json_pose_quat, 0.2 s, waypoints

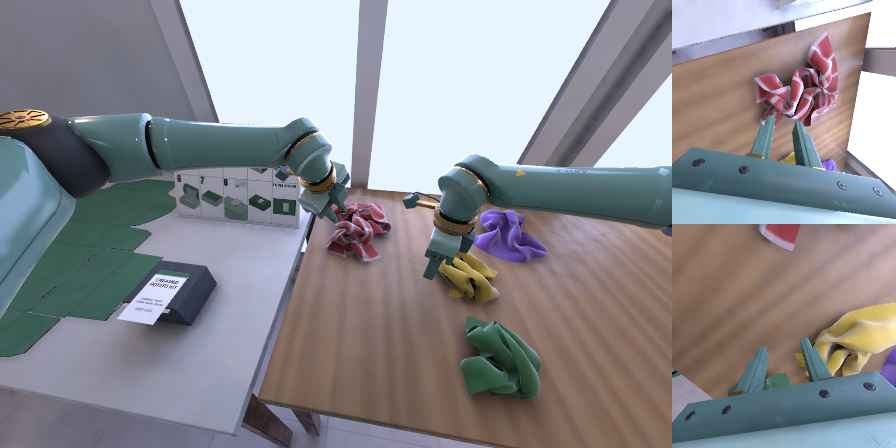R 531 -157 93, 0 0 -100, 93 -37 0, 46. L 611 66 154, 36 -22 -91, 80 -43 42, 26. Base. Head 8 42. Camera 194 11 496, 73 10 -67, 14 -99 0
{"right": {"position": [0.531, -0.157, 0.093], "rotation": [0.001, 0.828, 0.561, 0.000], "gripper": 0.046}, "left": {"position": [0.611, 0.066, 0.154], "rotation": [0.190, 0.839, 0.499, 0.102], "gripper": 0.026}, "base": [0.000, 0.000, 0.000], "head": [0.138, 0.735]}

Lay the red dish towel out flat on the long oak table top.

{"right": {"position": [0.530, -0.160, 0.095], "rotation": [0.001, 0.845, 0.535, 0.000]}, "left": {"position": [0.640, 0.053, 0.150], "rotation": [0.239, 0.847, 0.460, 0.117]}, "head": [0.137, 0.736]}
